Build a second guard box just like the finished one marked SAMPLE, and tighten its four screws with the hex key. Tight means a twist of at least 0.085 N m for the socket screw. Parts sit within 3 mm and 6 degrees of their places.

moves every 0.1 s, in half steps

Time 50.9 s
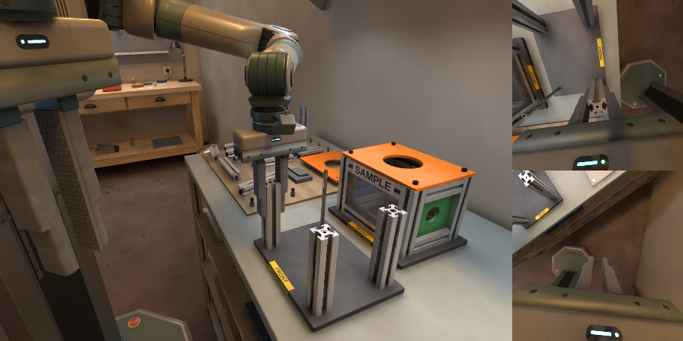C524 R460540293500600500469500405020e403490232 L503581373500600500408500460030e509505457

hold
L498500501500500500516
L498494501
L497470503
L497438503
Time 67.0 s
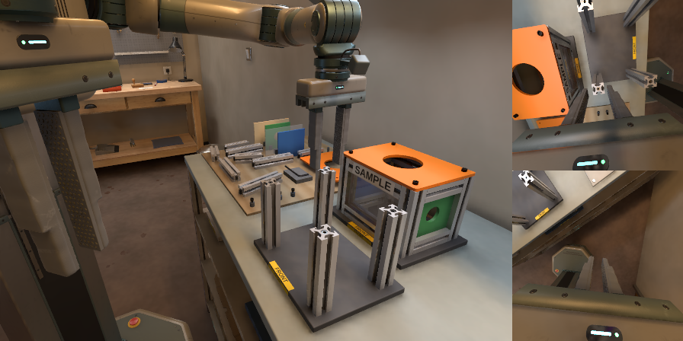C524 R460540293500600500469500405020e403489232 L532559388500600500408500460046e510492470

L470412551
L452452583
L438490607
L434512611
L432528612
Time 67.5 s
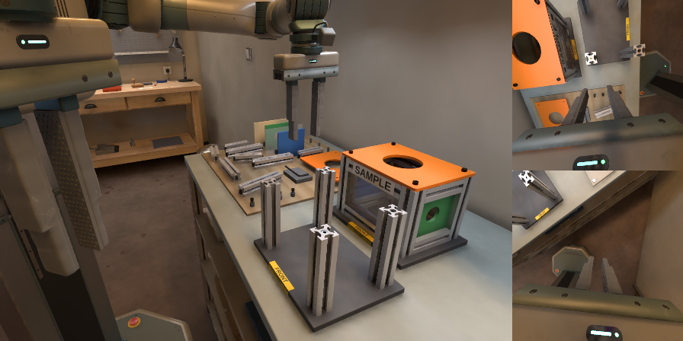C524 R460540293500600500469500405020e403489232 L521552406501600499408500460046e505487488

L430536608e448508604
L427542605
L425542602
L425546602
L425548602
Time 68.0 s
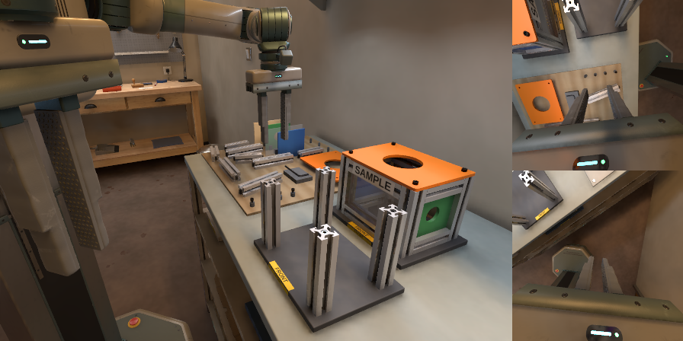C524 R460540293500600500469500405020e403490232 L506562429500600500408500460046e492489511

L424550600
L423552596
L422552594
L421552593
L421552593
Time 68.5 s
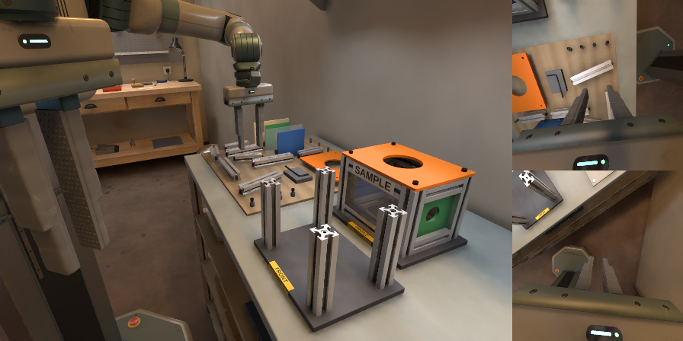C524 R460540293500600500469500405020e403490232 L489574451500600500408500460046e472490531

L420554591
L421556588
L421556584
L435552569
L452546550
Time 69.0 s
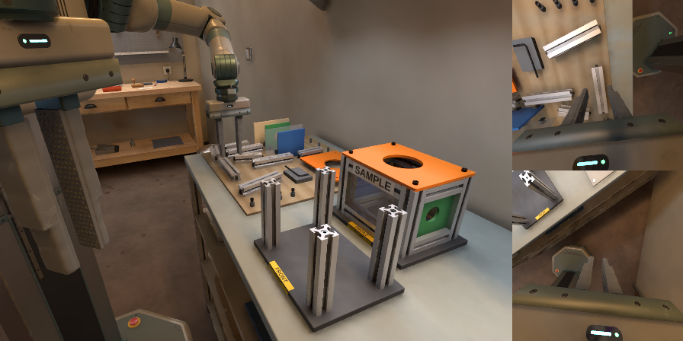C524 R460540293500600500469500405020e403490232 L473586469500600500408500460046e453486543

L473530528
hold
hold
hold
hold
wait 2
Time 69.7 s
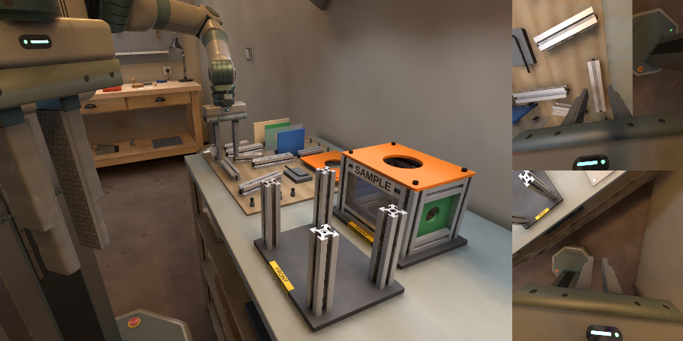C524 R460540293500600500469500405020e403490232 L471589471500600500408500460046e450485545

hold
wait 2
L497520499
L497540499
L497556499
L498556501
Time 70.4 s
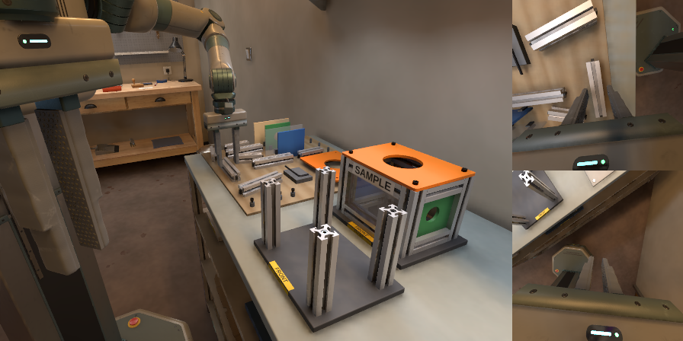C524 R460540293500600500469500405020e403490232 L471596471500600500408500460046e452488544

L498546501e522518486
L496532500
L497516499
hold
hold
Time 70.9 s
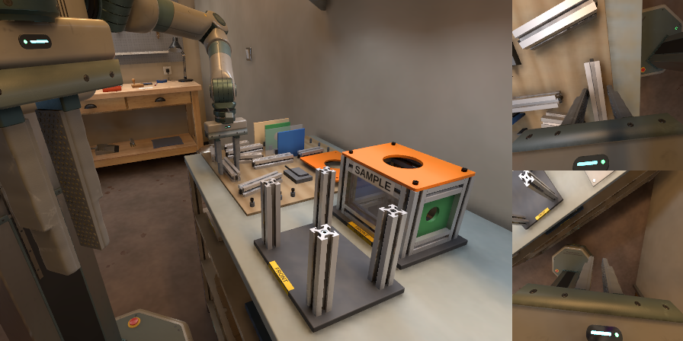C524 R460540293500600500469500405020e403490232 L471602471500600500408500460046e455490542

L497498499500500500472
hold
hold
hold
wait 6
L504474494
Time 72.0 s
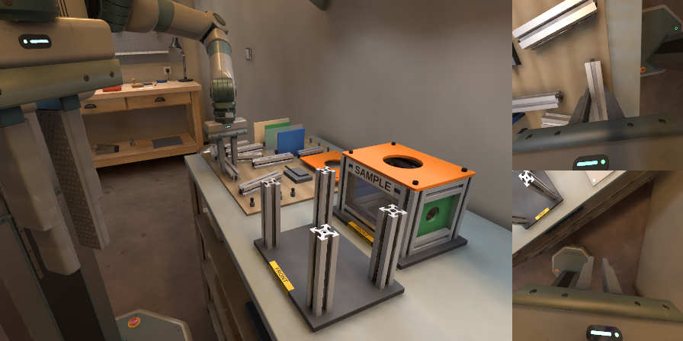C524 R460540293500600500469500405020e403490232 L471602471500600500408500460029e455490542

L512448483
L529424463
L545416440
L559416421
L566422409
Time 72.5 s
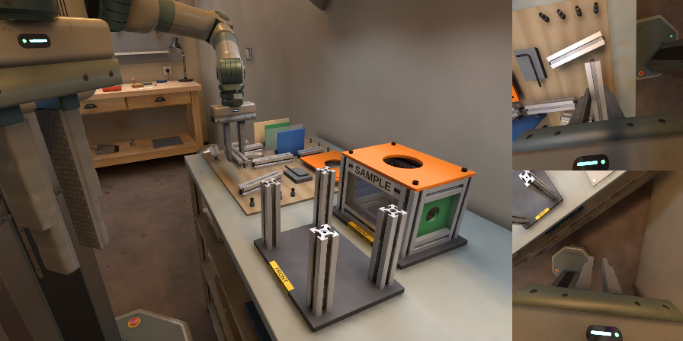C524 R460540293500600500469500405020e403490232 L478587462500600500408500460029e460490539

L567430402
L568436397e601514422
L563440392e603510412
L558442390e601506402
L555444388e596502397
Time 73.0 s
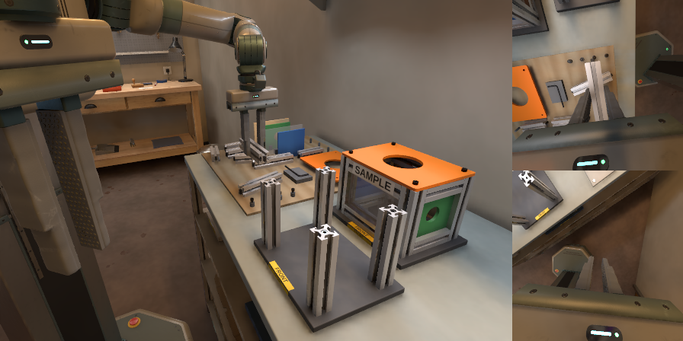C524 R460540293500600500469500405020e403490232 L494572437499600500408499460029e481493522

L551444385
L547446385
L543450382
L538456380
L534460375
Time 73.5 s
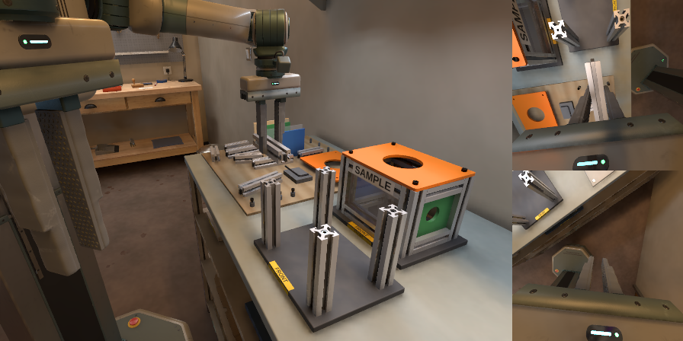C524 R460540293500600500469500405020e403490232 L505562410499600500408499460029e500492498

L529462370
L524464368
L520466370e542484365
L517470372
L511474370
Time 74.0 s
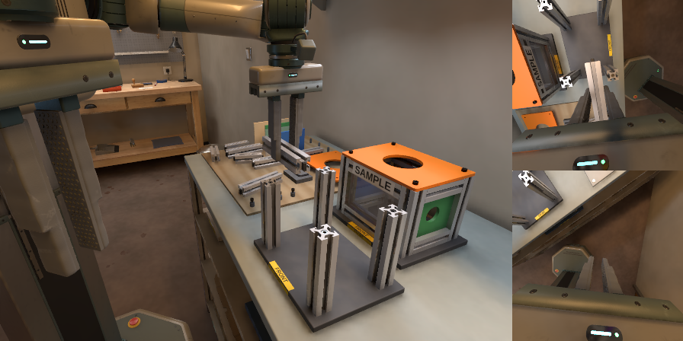C524 R460540293500600500469500405020e403490232 L511555381499600501408500460029e511490469

L506480368
L503494367
L501510372
L500530403
L499540439
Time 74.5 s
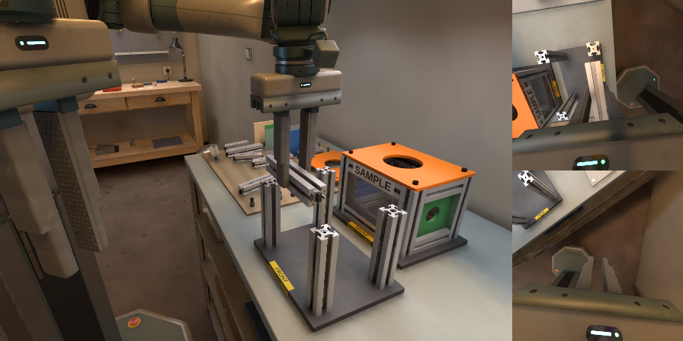C524 R460540292500600500469500405020e403490232 L511556355499600501408500460029e513490440

L499532474
hold
L499502503499500498500
hold
hold
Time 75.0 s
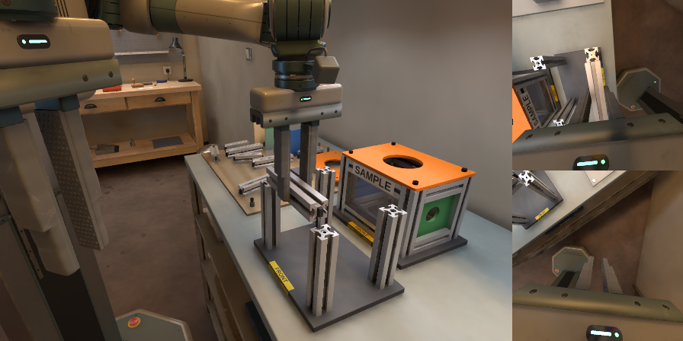C524 R460540293500600500469500405020e403490232 L512560352500600500408500460029e512493437

hold
hold
L499498507
hold
hold
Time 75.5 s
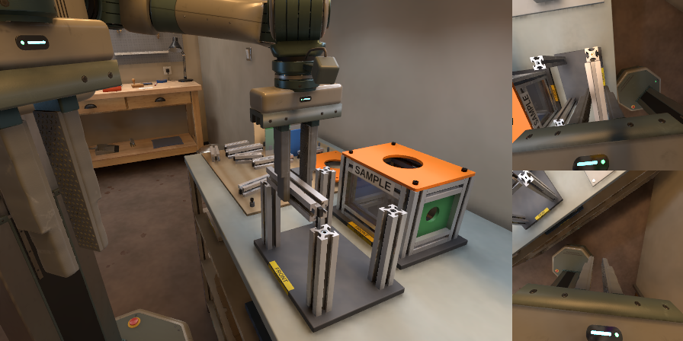C524 R460540292500600500469500405020e403490232 L512560352500600500408500460029e512493437

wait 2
L499498503
L499504503
L500508504
L500510504
L500510504
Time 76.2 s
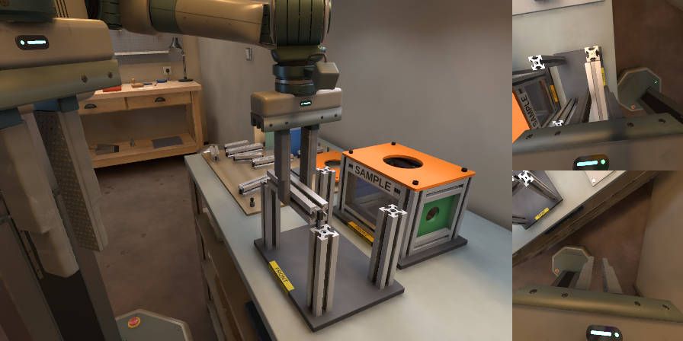C524 R460540292500600500469500405020e403490232 L512561352500600500408500460029e512494437

L499512503
L499512503
L499512503
L499510503
L497510503
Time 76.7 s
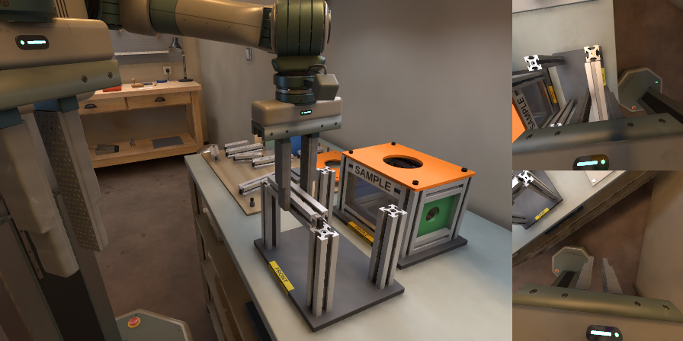C524 R460540292500600500469500405020e403490232 L512565352500600500408500460029e512495437

L497510503
L497510503
hold
L499502503
hold
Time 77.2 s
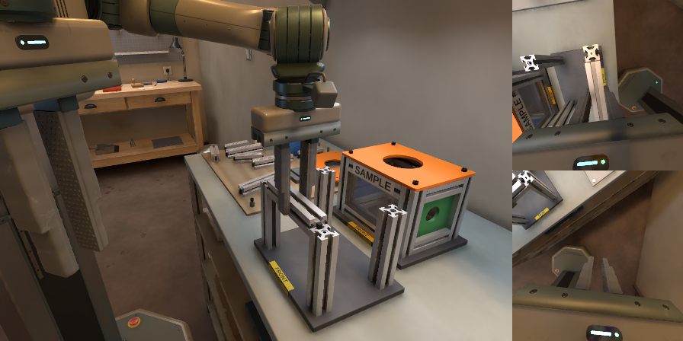C524 R460540292500600500469500405020e403490232 L512567352500600500408500460029e511497437

hold
hold
L499522503
L499548503
L500576504
L502588504
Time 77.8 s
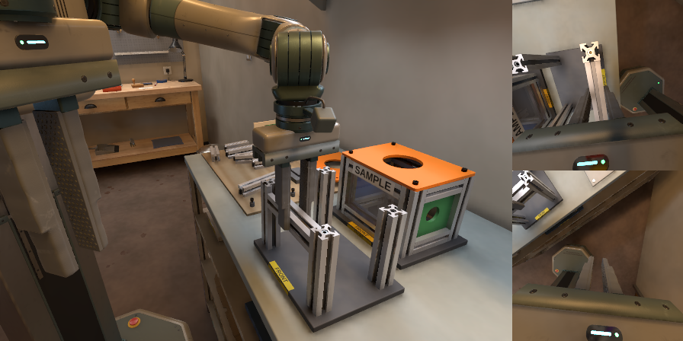C524 R460540292500600500469500405020e403490232 L512576352500600500408500460029e510501437

L502596504
L499598503
L499594503
L501584502
L501564502
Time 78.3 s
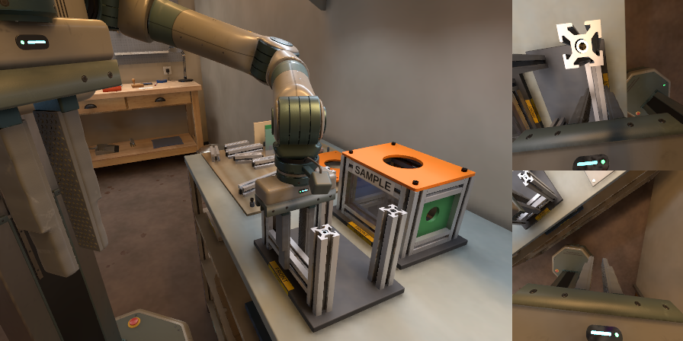C524 R460540292500600500469500405020e403490232 L512597352500600500408500460029e507513436

L501542502
hold
L499506503
hold
hold
L499504503500500500515
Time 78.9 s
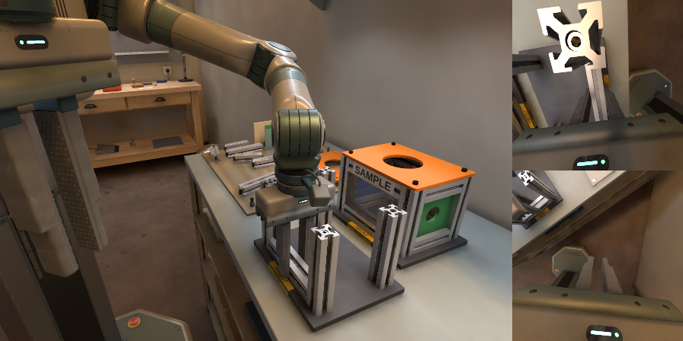C524 R460540293500600500469500405020e403490232 L512600352500600500408500460029e506515435

L499498503
L499476503
L498442501
L497408503
L496386506
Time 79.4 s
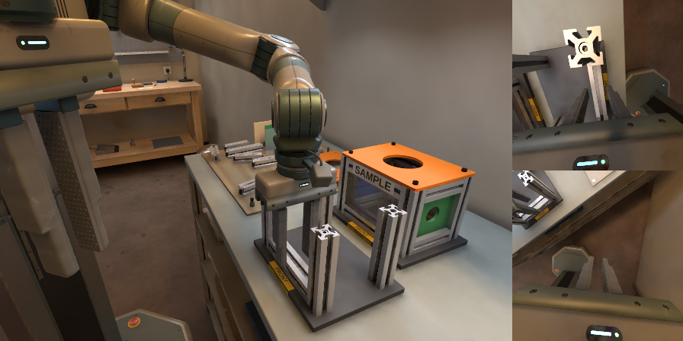C524 R460540292500600500469500405020e403490232 L512593352500600500408500460044e507511436

L496372506
L495370509
L494372520500498500500
L491382539500494500500e517432532
L486410572500486500500
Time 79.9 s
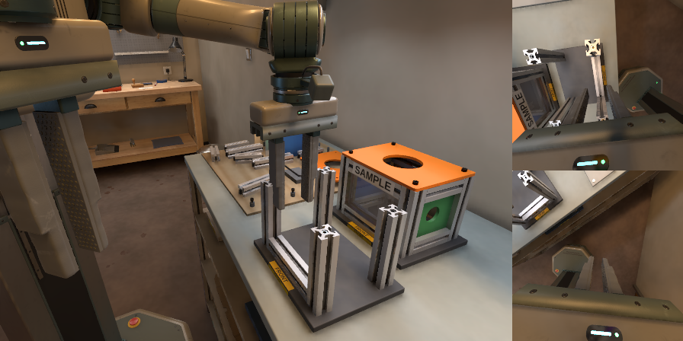C524 R460540292500600500469500405020e403490232 L511563356501600500409501458044e512496441

L482440600501480502500
L478468622501472502500
L478484631501468502500
L477498633501466502500
L475508634501466502500
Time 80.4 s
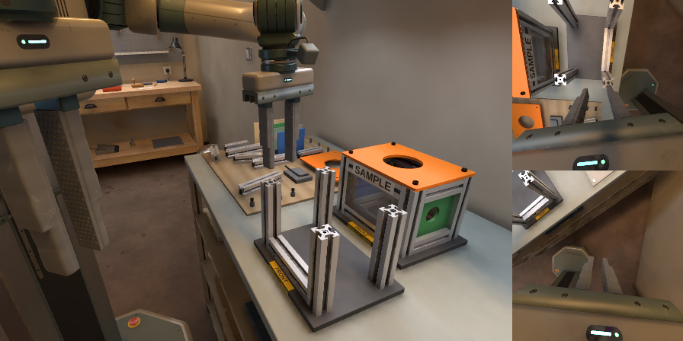C524 R460540293500600500469500405020e403490232 L507557380501600499419500442044e511492465

L473516635501464502500
L473518635501464502500
L477520633501464502500e451500625
L480522632501466502500
L480524632503466501500
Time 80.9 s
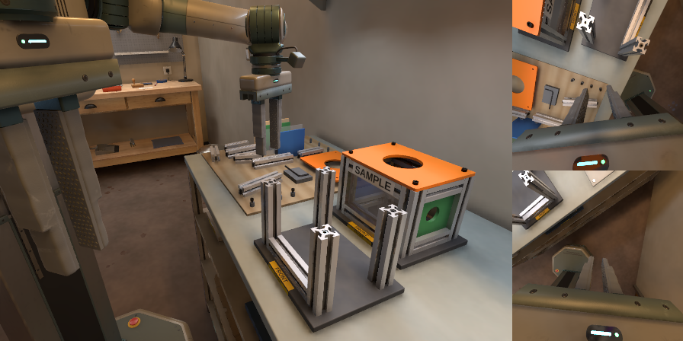C524 R460540293500600500469500405020e403489232 L502562412500600499440500420044e501493495

L480528630501466502500
L478528631501466502500
L480528630500466500500
L479528628502466499500
L479530628502464499500
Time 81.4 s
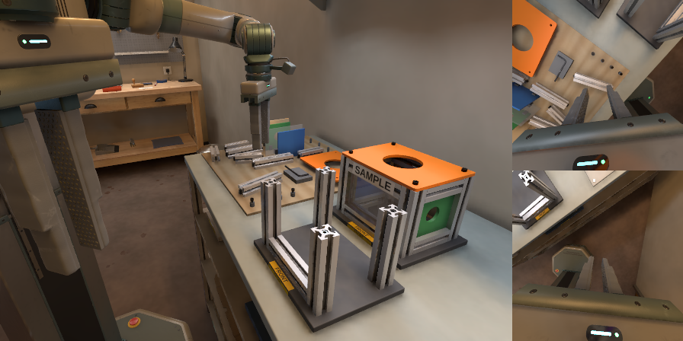C524 R460540293500600500469500405020e403490232 L498568441500600500463500407044e482492521

L478534626501464502500
L478536626500466500500
L476538627500466500500
L476538627502466499500
L478542626502466499500
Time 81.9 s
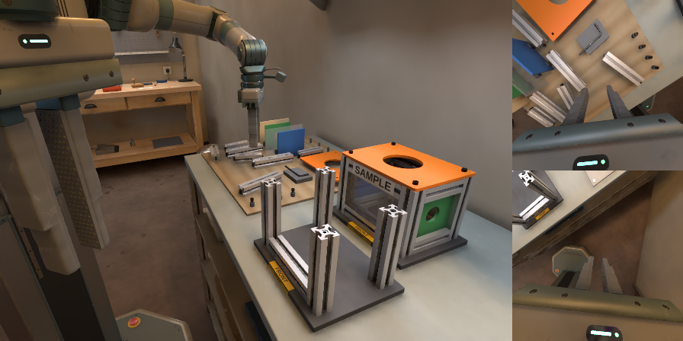C524 R460540293500600500469500405020e403490232 L493577469500600500489500401044e458486540

L481544623500466500500
L480544621500470500500
L482542616500476500500
L485538597502484499500
L488534571
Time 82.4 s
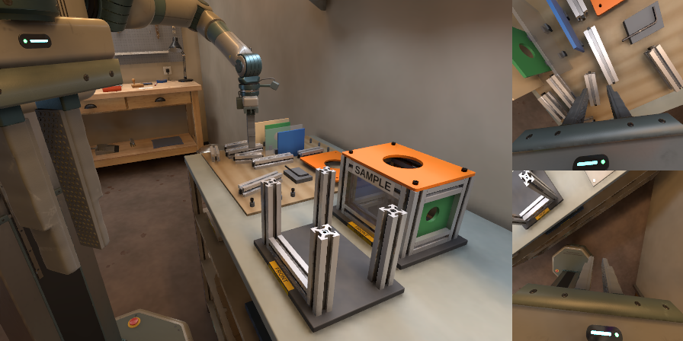C524 R460540293500600500469500405020e403490232 L490587494500600500508500400044e441477548

L489522540
L494510516
hold
hold
hold
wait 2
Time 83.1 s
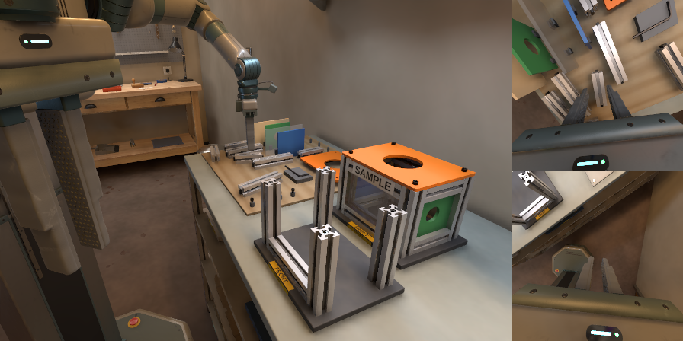C524 R460540293500600500469500405020e403490232 L489589497500600500508500400044e439476549

L498498496
hold
hold
hold
hold
L496518495500498500500
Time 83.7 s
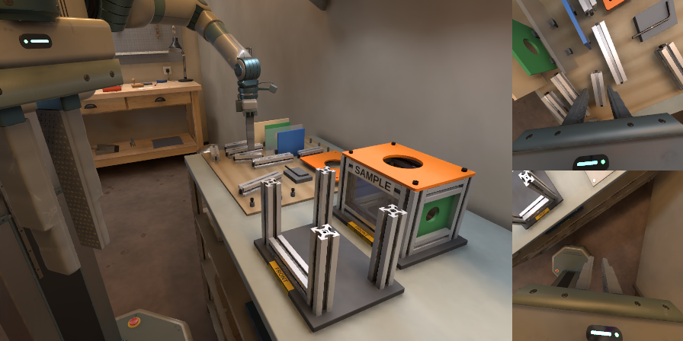C524 R460540293500600500469500405020e403490232 L489589497500600500509500400044e440476549

L495540494
L495556494
L498556495
L497546497
L497532499
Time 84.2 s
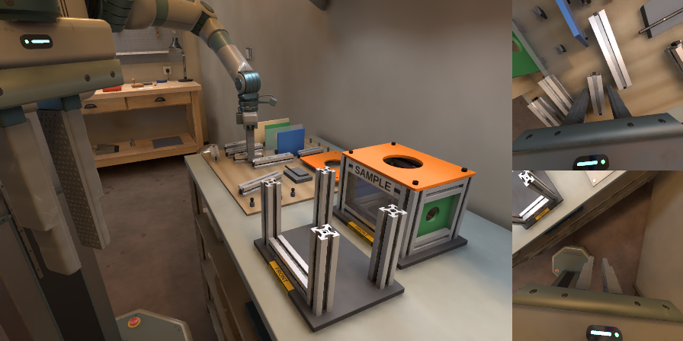C524 R460540293500600500469500405020e403490232 L489601496500600500509500400044e445481547

hold
L499504498
hold
L499498498500500500474
hold
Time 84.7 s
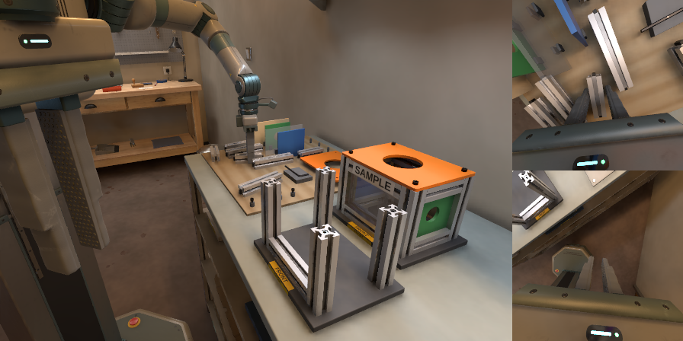C524 R460540293500600500469500405020e403490232 L489602496500600500509500400029e446482547

hold
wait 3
L498474495
L501446487
L508418464499498498500
L512404440500494500500
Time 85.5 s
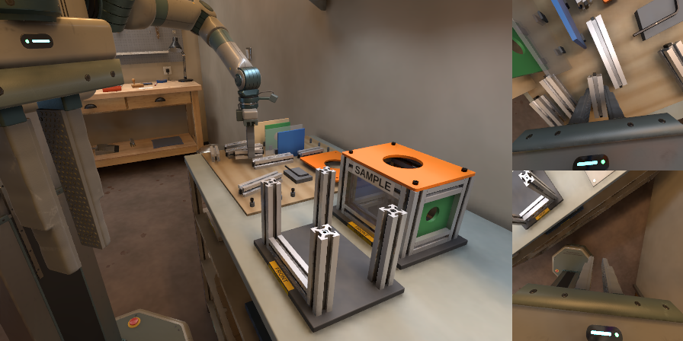C524 R460540293500600500469500405020e403490232 L489595493500600500510500400029e444480548

L518404413500492500500
L520414399500490500500
L524428388500490500500
L529438384500490500500e589534455
L531446379500490500500e603532442
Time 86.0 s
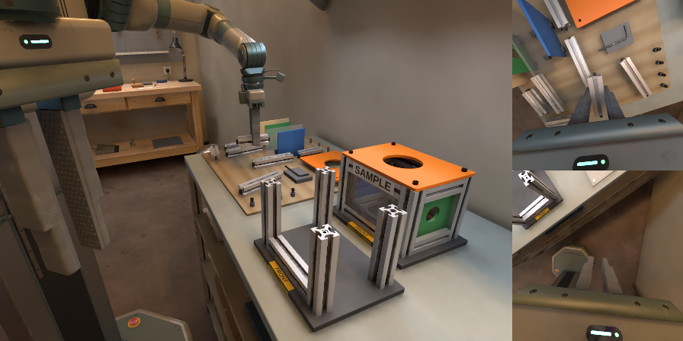C524 R460540293500600500469500405020e403490232 L494578474500600500516500401029e455484543

L532450376500490500500
L532454371500490500500
L532458371500490500500
L532462371500490500500
L531464370498490501500
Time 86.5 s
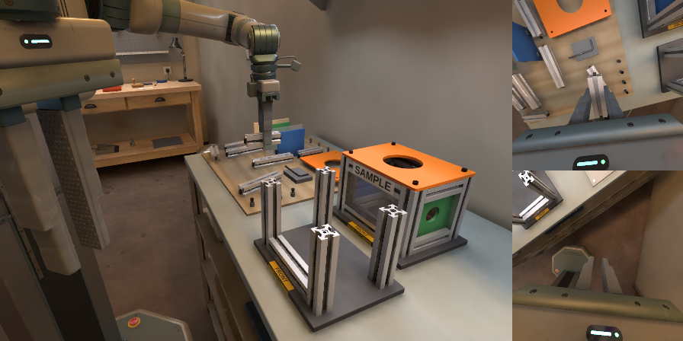C524 R460540293500600500469500405020e403490232 L502568447500600500524500403029e479491525

L530468368498490501500e598514388
L530470368499490498500
L531474370499490498500
L534478371499490498500
L536478370499488498500
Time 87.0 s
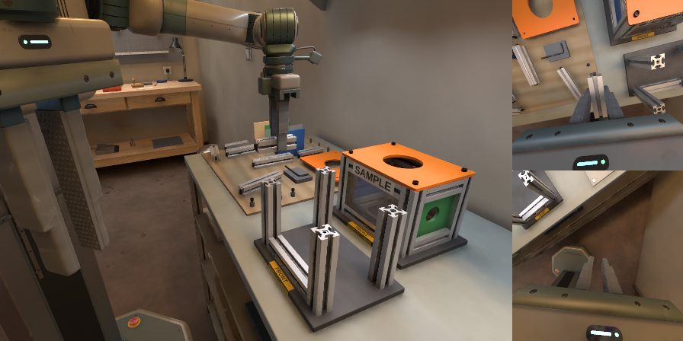C524 R460540293500600500469500405020e403490232 L510561415500600500532500405029e499494499

L536482370499490498500
L532484371499490498500
L530490377497492499500e540498374
L523498395
L516506418
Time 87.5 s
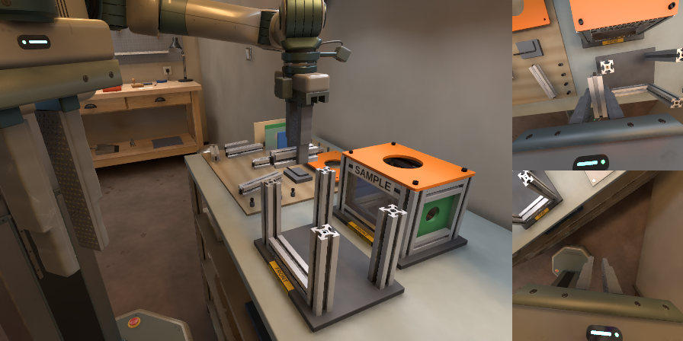C524 R460540292500600500469500405020e403490232 L518559387500600500539500408029e509494471

L507506453499498498500
hold
hold
hold
hold
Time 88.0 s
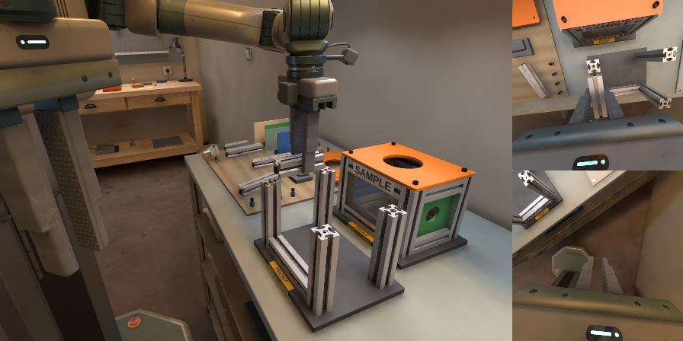C524 R460540293500600500469500405020e403490232 L519560380501600500540500408029e511495465

hold
hold
L499500503
L500500504
hold
hold
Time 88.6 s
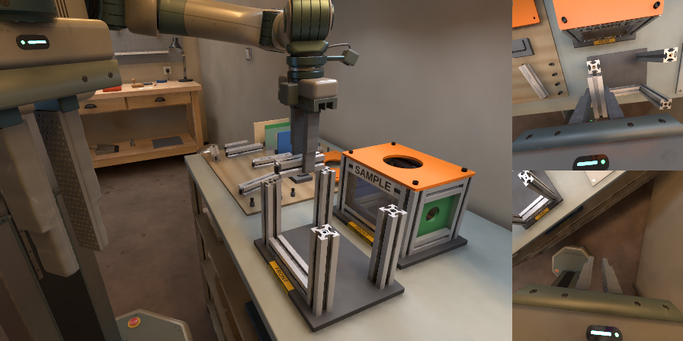C524 R460540293500600500469500405020e403490232 L519560381501600500540500408029e510495466

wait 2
L496502502
L496506502
L497508503
L497510503
L497510503
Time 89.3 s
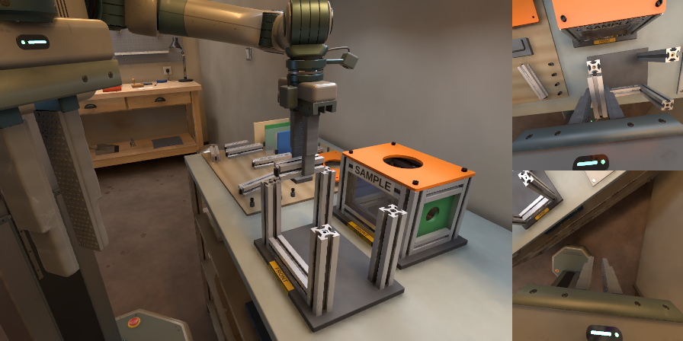C524 R460540293500600500469500405020e403490232 L519562381501600500540500408029e510496466

L498512501
L499510503
L499498503
hold
hold
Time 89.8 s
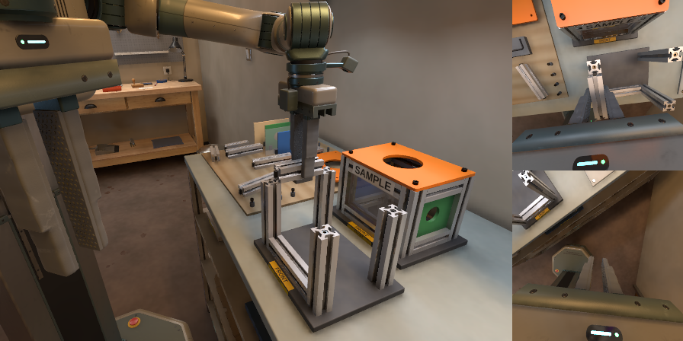C524 R460540293500600500469500405020e403490232 L519563381500600499540499408029e510497466

hold
hold
hold
L498490501
L498482501
L498482501
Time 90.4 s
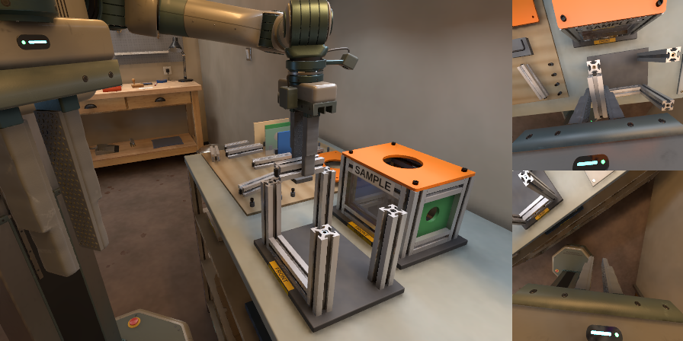C524 R460540293500600500469500405020e403490232 L519561381501600500540500408029e510496466

hold
hold
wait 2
L499502503
L499506503
L499510503
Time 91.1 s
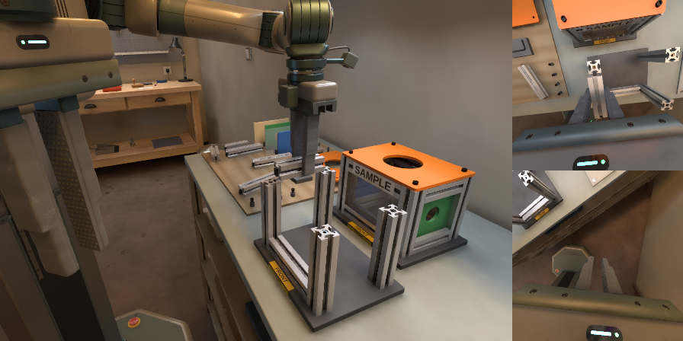C524 R460540293500600500469500405020e403490232 L519561381501600500540500408029e510496466

L499510503
L499512503
L499512503
L499512503
L499510503
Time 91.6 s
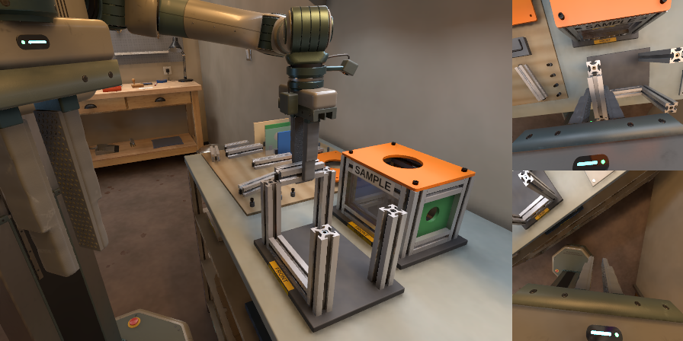C524 R460540293500600500469500405020e403490232 L519565381500600500540500408029e510498466

L498510501
L498510501
L498508501
hold
hold
